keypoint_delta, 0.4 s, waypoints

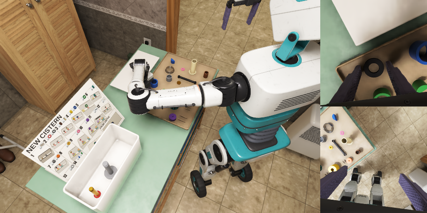R 381 660 938, 0 100 0, 96 0 30, 128. L -100 1011 743, 0 100 0, 69 0 72, 62. Base. Camera 1849, 0 83 55, 100 0 0

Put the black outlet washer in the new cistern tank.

R501500500 L500497499484500485516500518
